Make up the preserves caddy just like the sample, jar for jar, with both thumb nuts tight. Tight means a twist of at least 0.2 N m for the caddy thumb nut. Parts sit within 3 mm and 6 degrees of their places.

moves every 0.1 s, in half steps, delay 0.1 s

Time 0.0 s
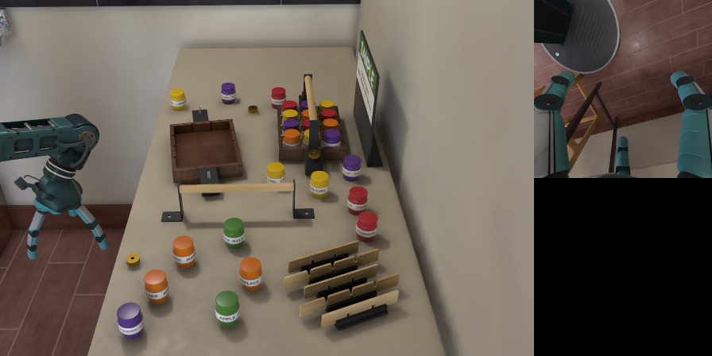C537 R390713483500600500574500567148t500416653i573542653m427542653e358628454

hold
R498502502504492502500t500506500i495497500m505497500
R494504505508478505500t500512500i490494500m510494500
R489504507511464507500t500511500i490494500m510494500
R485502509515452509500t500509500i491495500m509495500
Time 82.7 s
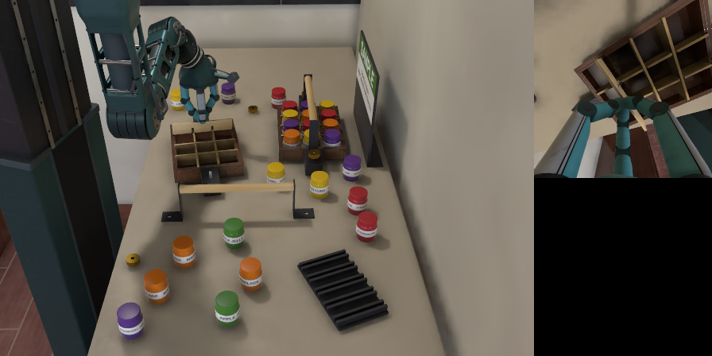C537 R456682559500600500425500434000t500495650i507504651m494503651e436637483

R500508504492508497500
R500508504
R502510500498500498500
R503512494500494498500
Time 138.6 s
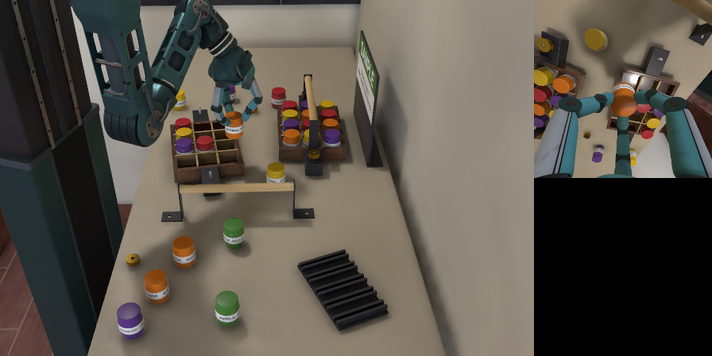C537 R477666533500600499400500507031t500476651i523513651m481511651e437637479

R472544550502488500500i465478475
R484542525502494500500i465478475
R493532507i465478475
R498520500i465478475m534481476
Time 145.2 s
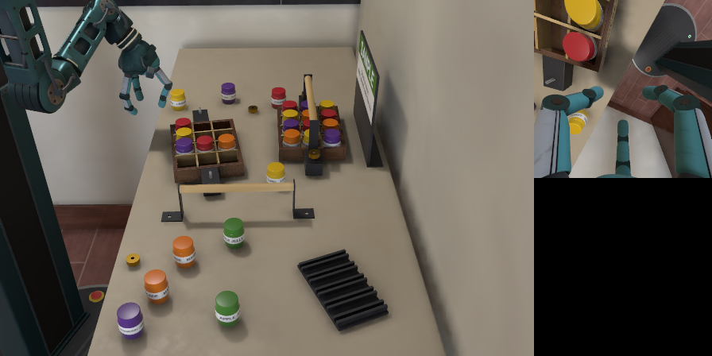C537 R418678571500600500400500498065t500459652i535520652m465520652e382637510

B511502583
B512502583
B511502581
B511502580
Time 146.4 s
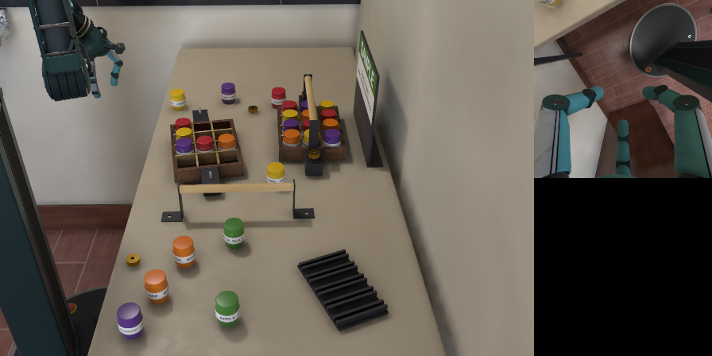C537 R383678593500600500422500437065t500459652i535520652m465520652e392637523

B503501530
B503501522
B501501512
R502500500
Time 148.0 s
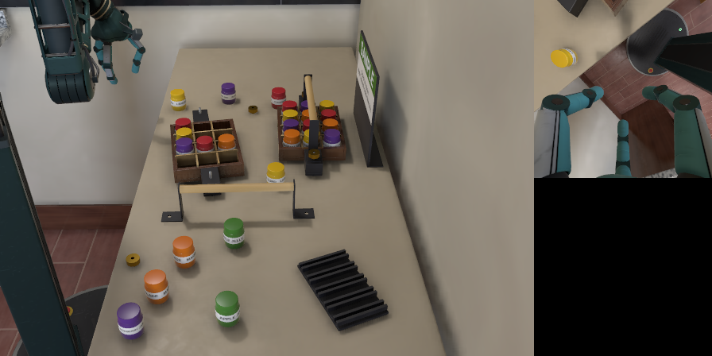C537 R404663582499600501409499459065t500459652i536521652m465520652e395637517

R586500431498532498500
R583500427500532498500
R577500424500532498500
R573500422498532498500
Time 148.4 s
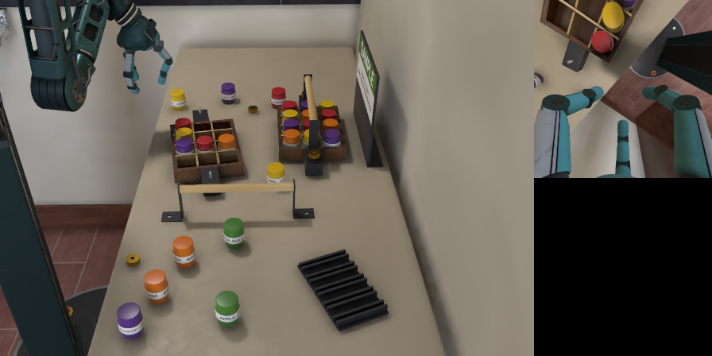C537 R423663568499600501402499482065t500459652i536521652m465520652e392636508

R567500417498530498500
R566500411498530498500
R562500407498530498500
R560500407498530498500
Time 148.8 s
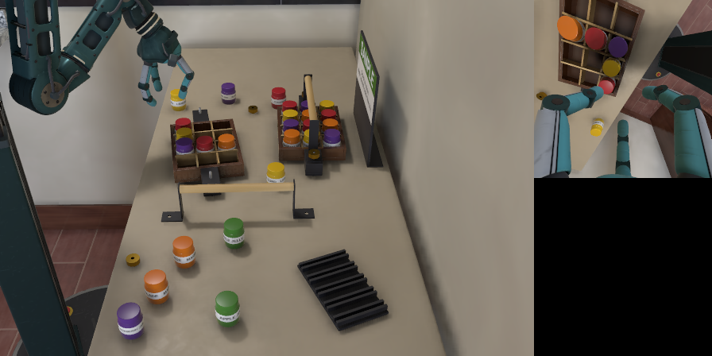C537 R438662550499600501400499505065t500459652i536521652m465520652e383635506

R556502404498530498500
R551502402498530498500
R543502397498530498500
R537504395498530500500
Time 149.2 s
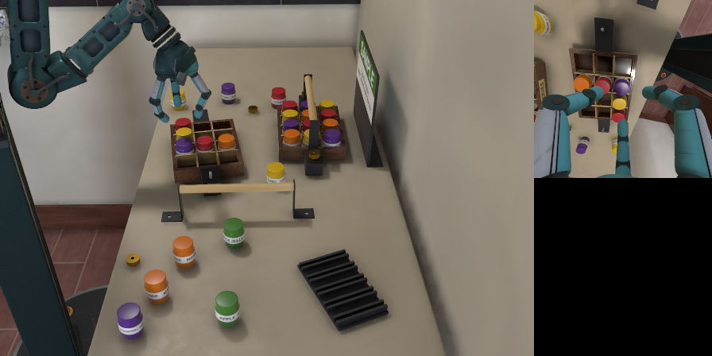C537 R449662530499600501404499527065t500459652i536521652m465520652e378635515

R533504392498530500500
R531502392498530498500
R527502392498530498500
R524502390498530500500
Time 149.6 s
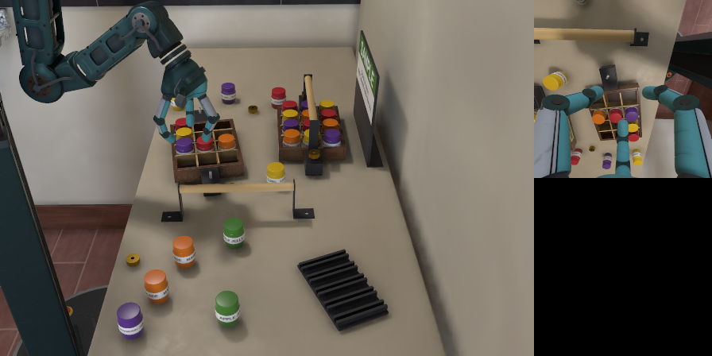C537 R457663508500600501412499547065t500459652i536521652m465520652e384637522

R520502389498530500500
R515504391498532500500
R509506390498532500500
R501510390498532500500
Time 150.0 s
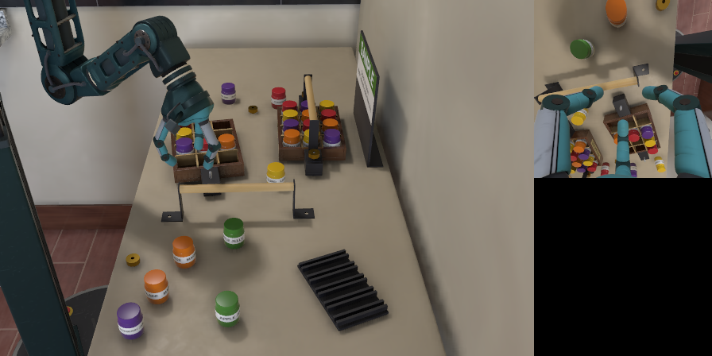C537 R461663485500600502425499566065t500459652i536521652m465520652e395637521

R493516391498532500500
R489526395498530500500
R485542412498526502500
R486556433498522502500
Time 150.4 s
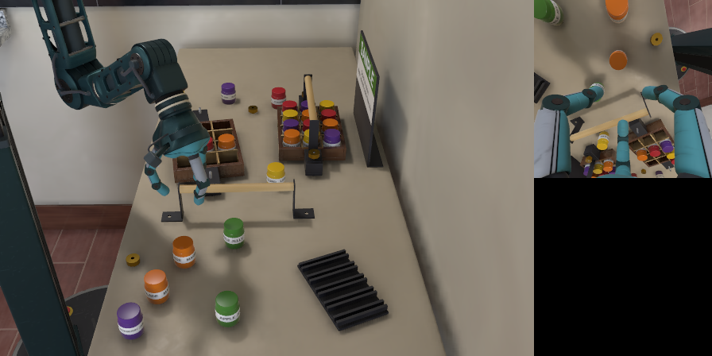C537 R460667462500600502441499581065t500459652i536521652m465520652e403637514

R491556461496514500500
R499548484
R500534498498502500500
R502522502
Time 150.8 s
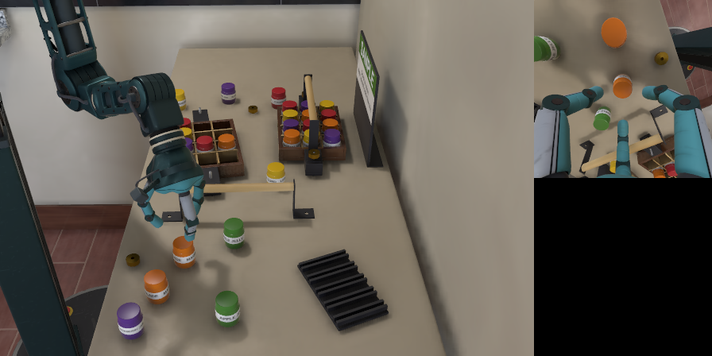C537 R458677452500600501450499587065t500459652i536521652m465520652e404636512

R502514502
R502508500
hold
hold
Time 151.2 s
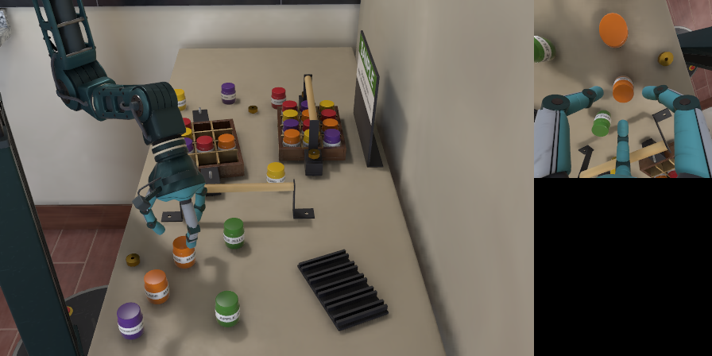C537 R458681453500600500451500587065t500459652i536521652m465520652e403637513

hold
R500518500t500504500i496498500m504497500
R500534498
R498538498t500504500i496498500
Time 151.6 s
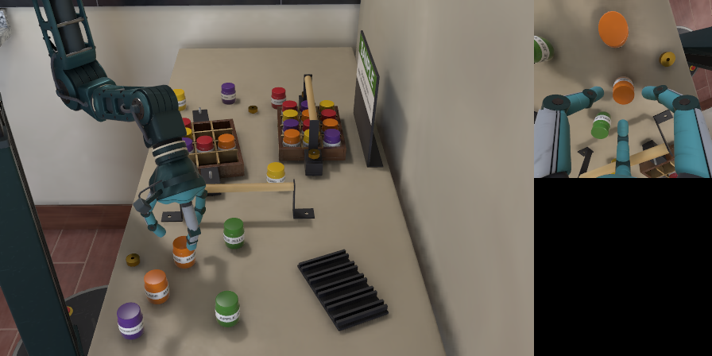C537 R458683453500600500451499587062t500460652i534520652m466519652e403637513

R498530500t500504500i496498500m504497500
R500520500t500504500i496498500m504498500
R500512500t500504500i496498500m504498500
Rt500504500i496498500m504498500
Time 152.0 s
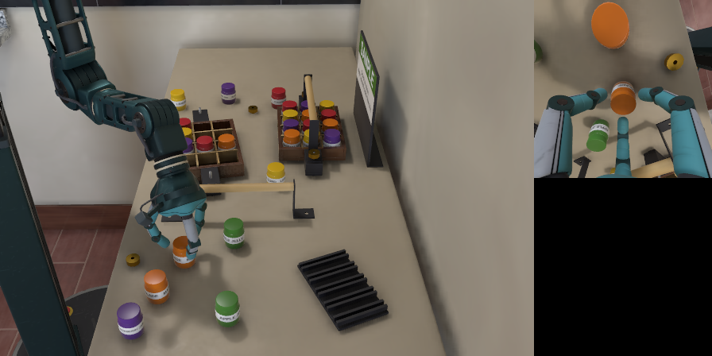C537 R458689452500600500451499587051t500465652i530517652m471517652e403637513

Rt500504500i496498500m504498500
Rt500504500i496498500m504498500
Rt500504500i496498500m504498500
Rt500504500i496498500m504498500
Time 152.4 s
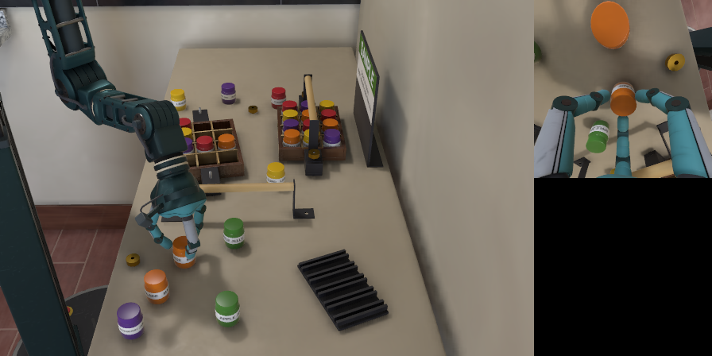C537 R458689452500600500451500587041t500470652i525515652m475514652e402637514

Rt500504500i496498500m504498500
Rt500504500i496498500m504498500
Rt500501500i498499499m501499499
Rt500511495i484491492m516491492
Rt500523489i471483482m529483482
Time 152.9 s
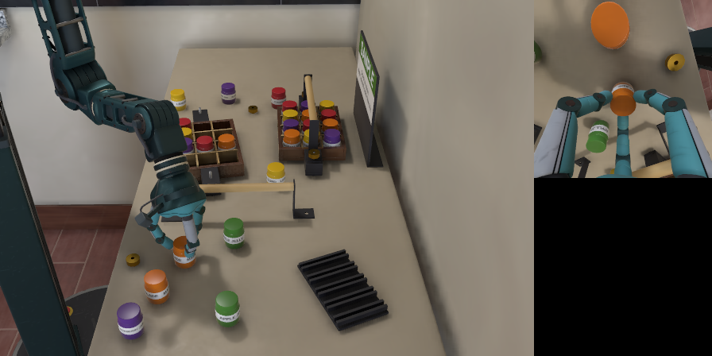C537 R458689452500600500451500587036t500473653i523513653m478513653e402637514

Rt500531483i463479473m537479473
Rt500527485i466480476m533481476
Rt500521490i473484484m526485484
R500498500
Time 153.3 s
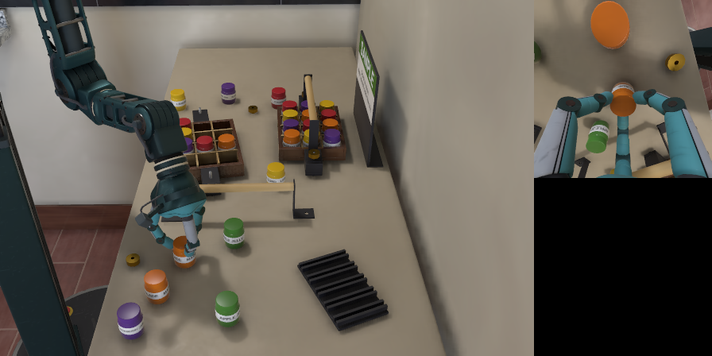C537 R458689452500600500451500587032t500475651i522512652m480511651e402637514

R500496500m525486484
R500490500i473484484
R500482500
R500466500
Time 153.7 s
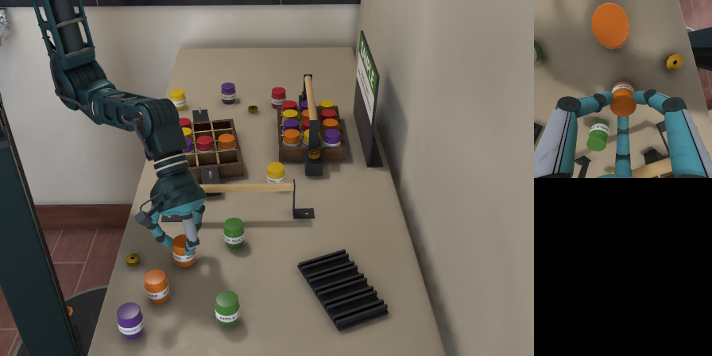C537 R458688452500600500451500587032t500475651i522513652m480511652e402637514

R500448504
R500426520500494500500t500523488i470482480m529484481
R500414542500488500500t500526486i467480477m532482478
R500422570502480500500t500529484i464479473m535480474
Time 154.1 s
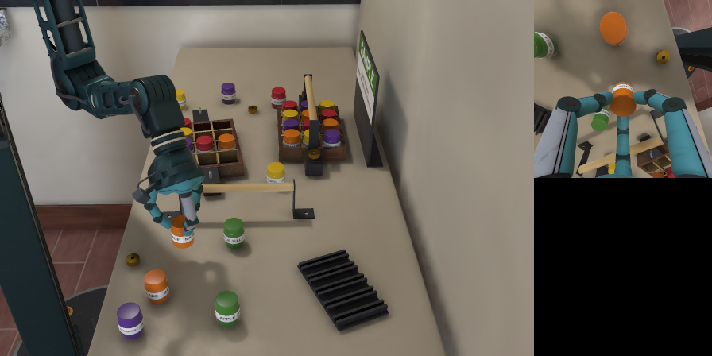C537 R458675455500600500449500586032t500475651i522512652m480511651e403637513

R500440592502474500500
R501462606502470500500
R503478611500468502500i464479474
R502490613502466502500
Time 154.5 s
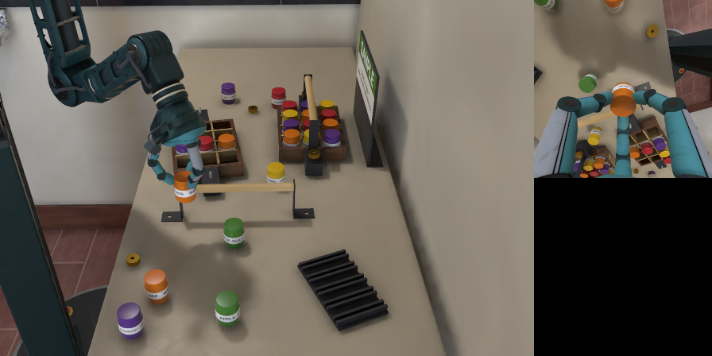C537 R458664475500600500433500574031t500475651i521512652m481511651e398637519

R500496614502466500500
R500498614502466500500
R500500616502466500500
R500502616502466500500
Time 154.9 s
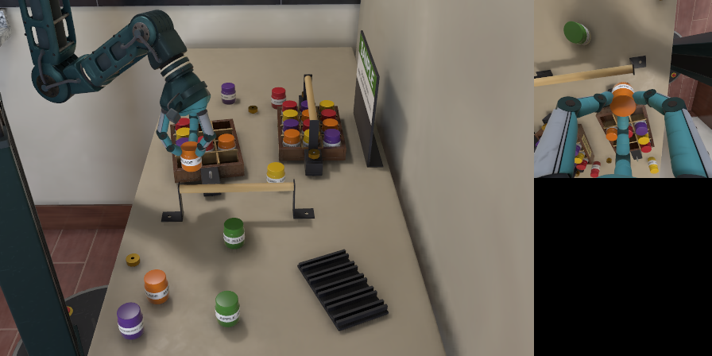C537 R458663498500600499417500556031t500475651i521512652m481511651e389637523

R500504614502468500500
R500504612504468500500
R498504614504466500500
R496508614502466500500
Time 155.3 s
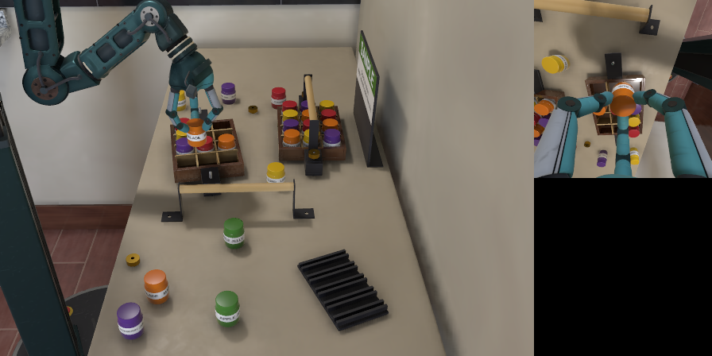C537 R458663523500600499406500534031t500475651i521512652m481511651e384637519

R498514614502468500500
R497528604502470500500
R498540588502474500500
R499546558502484500500
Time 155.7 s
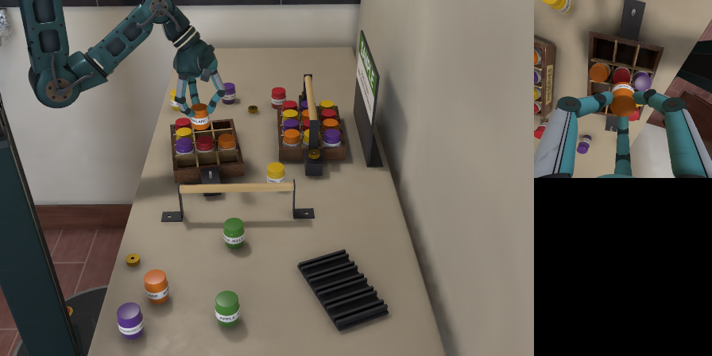C537 R457667545500600499401500512031t500475651i521512652m481511651e388637517

R499544530502492500500
R499532510
R500520504
R500512502
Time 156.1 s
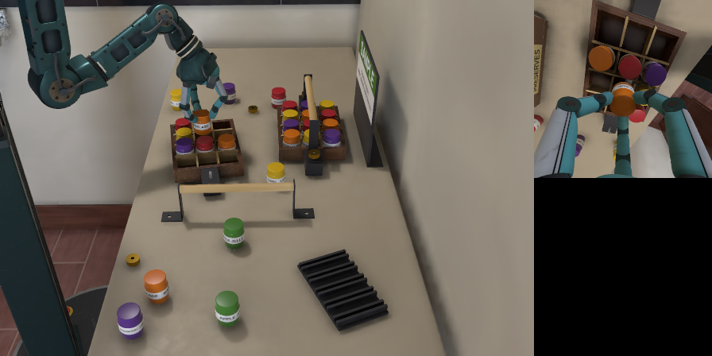C537 R457675551500600499400500507031t500475651i521512652m481511651e388637516

R500506500502500500500
R500502500
Ri465478474
R500500500i465478474
Ri465478474
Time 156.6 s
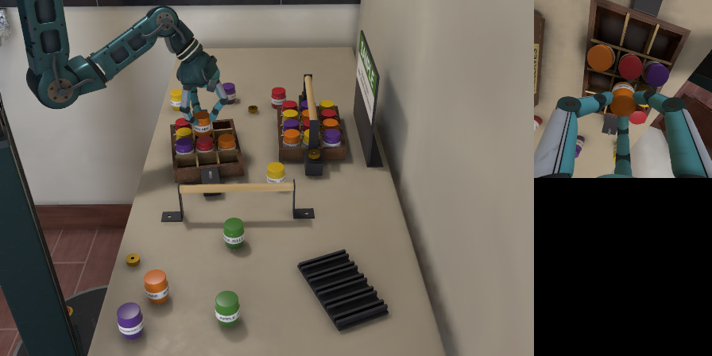C537 R457677551500600500400500507031t500475651i521512652m481511651e388637516

R500502500i465478474
R500508502i465478474
R500516504498500498500i465478474
R500522502i465478474
R502528500i465478474
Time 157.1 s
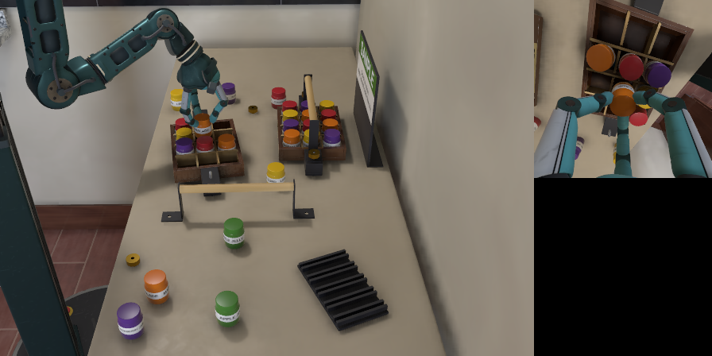C537 R457679551500600500400500507031t500475651i521512652m481511651e387637515

R500530500i465478474
R498528500i465478474m534481475
R498522500i465478474
R500514500i465478474
